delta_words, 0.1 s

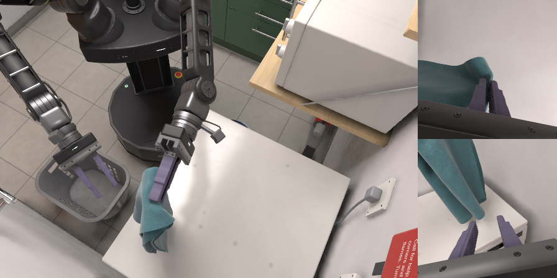R -268 813 252, 57 46 -68, -76 -2 -65, 39. L -101 639 180, -32 10 -94, -17 -98 -4, 9. Camera 1810, 1 90 44, 100 -1 0

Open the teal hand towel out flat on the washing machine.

R right 24 down 16 near 7 tipnear 9 ccw 2 tipright 4 L right 1 up 5 tipaway 0 close 4
